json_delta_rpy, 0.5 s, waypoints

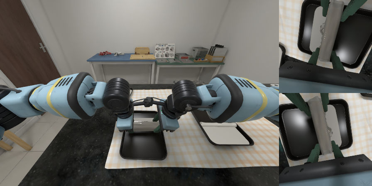R 470 -74 43, 20 28 -94, 98 1 21, 38. L 467 37 45, 21 -12 -97, -98 -1 -21, 39. Base. Head 0 35. Camera 212 0 400, 82 0 -57, 0 -100 0

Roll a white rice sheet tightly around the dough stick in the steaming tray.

{"right": {"position": {"x": 4.1, "y": 0.8, "z": 2.8}, "rotation": {"roll": -0.3, "pitch": 17.0, "yaw": -0.1}, "grip": 0.33}, "left": {"position": {"x": 4.1, "y": -0.2, "z": 2.5}, "rotation": {"roll": -0.5, "pitch": 16.7, "yaw": -0.1}, "grip": 0.33}, "base": {"forward": 0.0, "left": -0.1, "turn_left": 0.0}}
